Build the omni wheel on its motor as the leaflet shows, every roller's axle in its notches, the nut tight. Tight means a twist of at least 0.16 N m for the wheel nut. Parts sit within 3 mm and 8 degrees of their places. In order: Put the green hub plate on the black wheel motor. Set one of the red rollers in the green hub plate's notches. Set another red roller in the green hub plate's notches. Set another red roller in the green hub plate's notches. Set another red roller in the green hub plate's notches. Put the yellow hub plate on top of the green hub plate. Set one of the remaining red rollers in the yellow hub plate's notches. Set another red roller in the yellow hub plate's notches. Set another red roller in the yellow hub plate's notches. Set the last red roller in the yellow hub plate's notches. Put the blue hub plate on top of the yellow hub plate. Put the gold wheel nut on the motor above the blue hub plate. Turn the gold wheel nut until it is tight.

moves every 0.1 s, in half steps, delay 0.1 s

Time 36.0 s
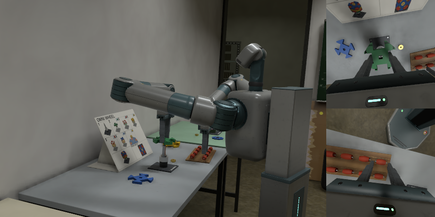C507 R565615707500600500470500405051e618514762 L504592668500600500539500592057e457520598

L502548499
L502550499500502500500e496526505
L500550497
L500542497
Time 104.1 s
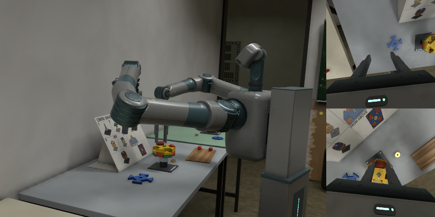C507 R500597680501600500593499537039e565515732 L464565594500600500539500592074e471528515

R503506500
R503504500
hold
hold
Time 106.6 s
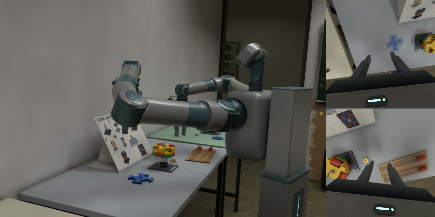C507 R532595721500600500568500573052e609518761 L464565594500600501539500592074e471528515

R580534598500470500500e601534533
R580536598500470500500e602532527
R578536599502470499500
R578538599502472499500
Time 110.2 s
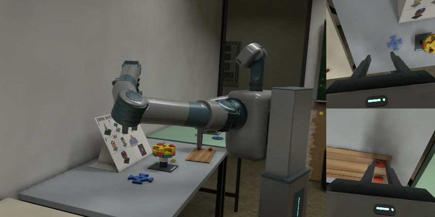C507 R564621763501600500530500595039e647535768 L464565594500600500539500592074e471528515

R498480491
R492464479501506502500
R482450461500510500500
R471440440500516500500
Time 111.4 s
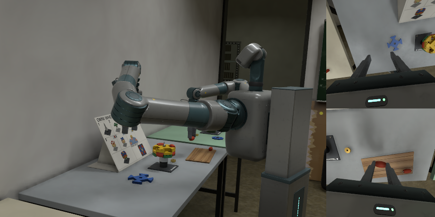C507 R545597726500600501559499581039e620519764 L464565594500600500539500592074e471528515

R443456388498524501500
R444458387498526501500
R444460387498526501500
R443464385498526501500e396464443
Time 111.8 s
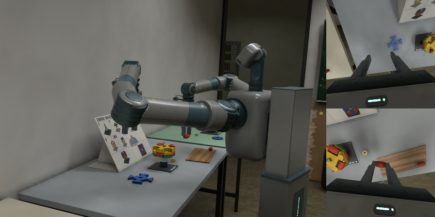C507 R536590709500600501569499572039e606514759 L464565594500600500539500592074e471528515

R443466385498526501500e398464436
R442468384498526501500e398466429
R443472383498526501500e404470427
R443478383498524501500e404476420
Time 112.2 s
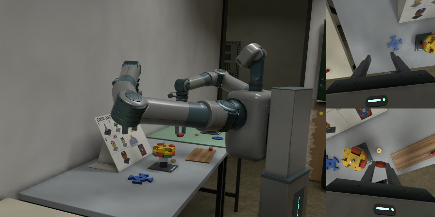C507 R525585689500600500580499560039e588507748 L464565594500600500539500592074e471528515

R442486384498524501500e404482414
R444498387498524501500e410492415
R447510395498524501500e417500417
R458524412500522503500
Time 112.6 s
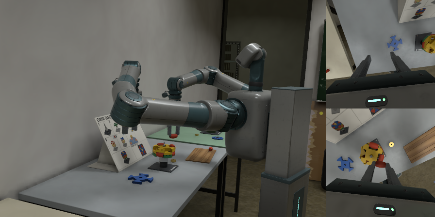C507 R513584666501600500589499546039e568503730 L464565594500600500539500592074e471528515

R469536434500518503500
R483540460500512503500
R493540480498508501500
R498530494
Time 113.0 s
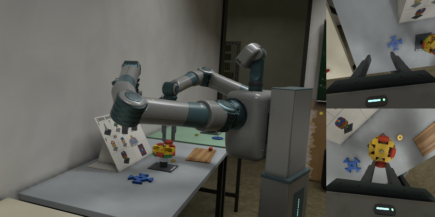C507 R509590657500600500592500538039e561506723 L464565594500600500539500592074e471528515

R502520499
hold
hold
hold
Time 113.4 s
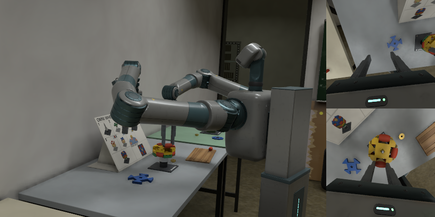C507 R509593657500600500593500537039e560508723 L464565594500600500539500592074e471528515

hold
R503500500
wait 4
R501500502
R501506502
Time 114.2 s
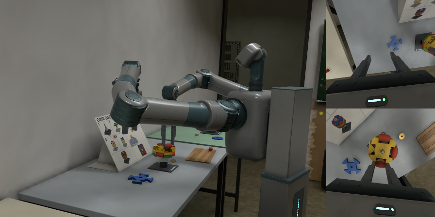C507 R509593657500600500593500537039e560508723 L464565594500600500539500592074e471528515

R501510502
R503514500
R503516500
R503516500
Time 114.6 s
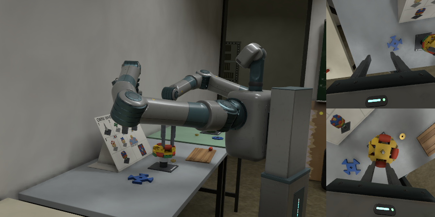C507 R508595658500600500593500537039e560509723 L464565594500600500539500592074e471528515

R503514500
R503510500
R504506499
hold
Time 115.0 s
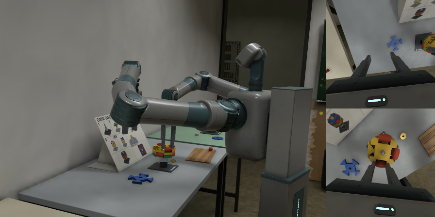C507 R508598658500600500593500537039e559511723 L464565594500600500539500592074e471528515

hold
hold
hold
R503500500500500500514
R503500500500500500513
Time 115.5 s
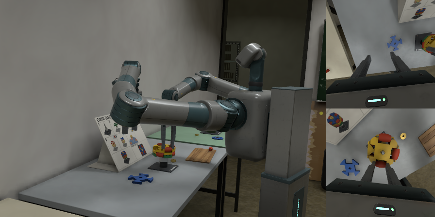C507 R508598658500600500593500537039e559511723 L464565594500600500539500592074e471528515

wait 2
R503496500
R503488500
R504476502
R511460512500496500500
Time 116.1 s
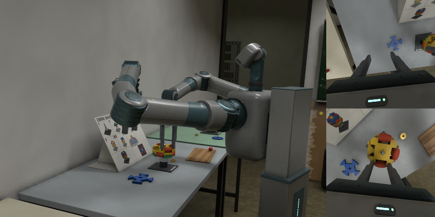C507 R508598658500600500593500537052e560511723 L464565594500600500539500592074e471528515

R522448526500492500500
R540446550500484500500
R555454574500480500500e564474560
R570472592500476500500
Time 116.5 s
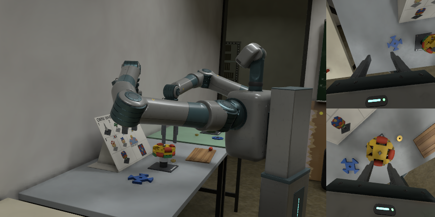C507 R511591661500600500591500541052e564507727 L464565594500600500539500592074e471528515

R579486604500474500500
R582500608502474499500
R583508610502474499500
R583516610502474499500e607524578
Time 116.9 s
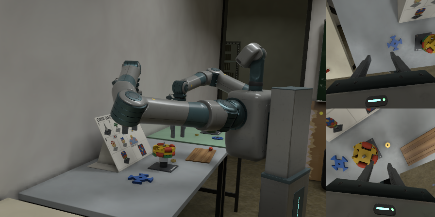C507 R523587678499600499584501555052e579506742 L464565594500600500539500592074e471528515

R583520610502474499500e611526573
R582524608502474499500e613530566
R582526608502474499500e617534561
R582528608499474498500e621534553
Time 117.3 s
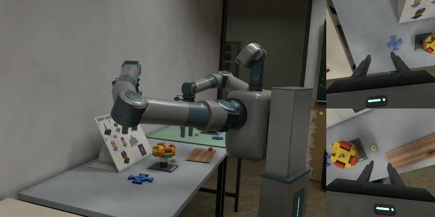C507 R539591700499600500573500569052e604512758 L464565594500600501539499592074e471528515

R581528610500474500500
R581530607502472499500
R581534607502474499500
R581536607502474499500
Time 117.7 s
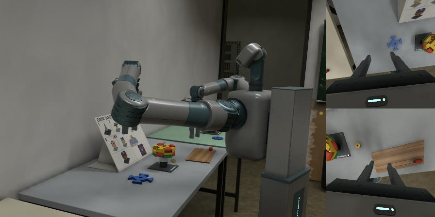C507 R553597719500600500560501580052e627519765 L464565594500600501539500592074e471528515

R579538608502474499500e622540517
R580540605502474499500e616534509
R579542604502474499500e608530502
R576542600500474500500
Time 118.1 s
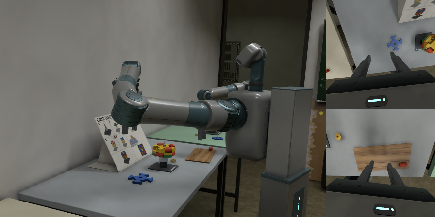C507 R565603735500600499549500587052e643524767 L464565594500600500539500592074e471528515

R571544597503476500500
R560542582503478500500
R550538565503482500500
R534530542502488499500
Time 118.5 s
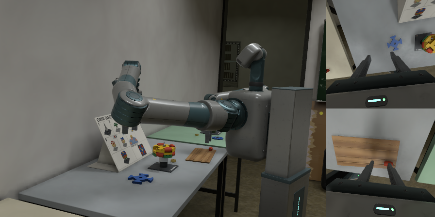C507 R578611753500600500534500594052e662531766 L465564594500600500539500592074e471528515

R522520526502492499500
R511510512
hold
R502500499
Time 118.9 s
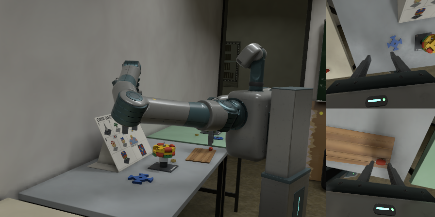C507 R581615758500600500529500596052e665533766 L464564594500600500539500592074e471528515

hold
hold
R502506499
R503512500
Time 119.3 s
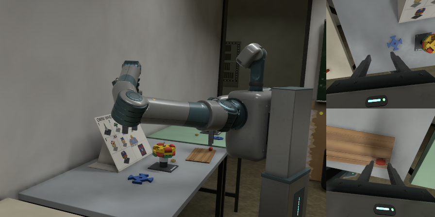C507 R581615758500600500529500596052e665533766 L464565594500600500539500592074e471528515

R504522499
R504528499
R504526499
R503520500
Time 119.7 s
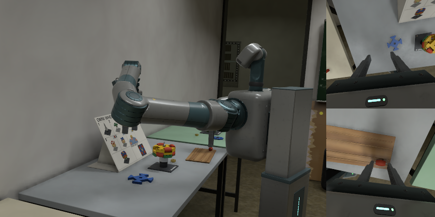C507 R582618758500600500529500596052e665534766 L464565594500600500539500592074e471528515

hold
hold
R502500499
R502500499500500500460
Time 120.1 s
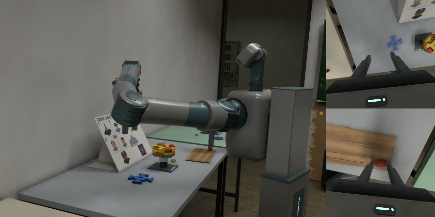C507 R582621758500600500529500596052e665536766 L464565594500600500539500592074e471528515

R502500499498500501460
R502498499498500501460
R502498499500500500490
R502496499500500500490
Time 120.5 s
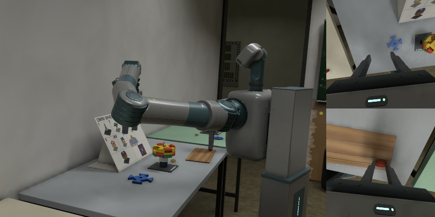C507 R582621758500600500529500596039e665536766 L464565594500600500539500592074e471528515

R498490497500500500490
R494482492500498500500e494486502
R483468480500496500500
R472456466500492500500
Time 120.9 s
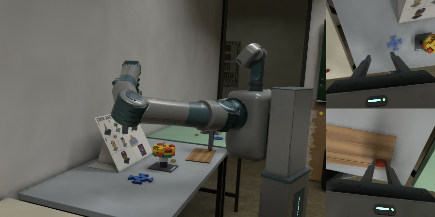C507 R582620757500600500529500596039e664535766 L464564594500600500539500592074e471528515

R454446447500488500500
R437442432500484500500
R425442419500482500500e403462507
R422442414500482500500
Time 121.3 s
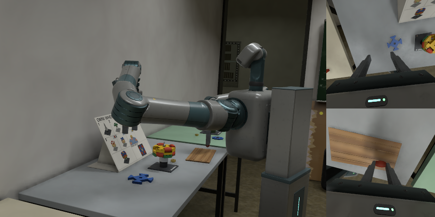C507 R574612750500600500523500597039e656531767 L465564594500600500539500592074e471528515

R419444410500482500500
R418446409498482501500
R418450409498482501500e381464486
R418452409498482501500e381462481
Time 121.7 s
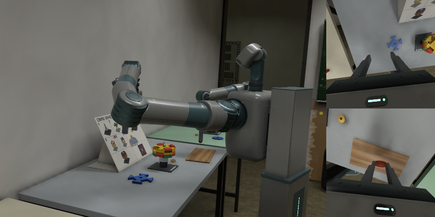C507 R560602735500600500512499599039e638524767 L464565594500600500539500592074e471528515

R418452409500482500500e382462475
R417454407500482500500e379468467
R415456408498480501500e382470461
R415458408498480501500e385470455
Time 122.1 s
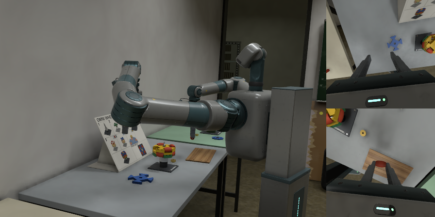C507 R545594719501600500502500600039e617517763 L464565594500600500539500592074e471528515

R415460408498482501500
R417462407500482503500
R416464406500482503500
R416466406500482503500e393482432
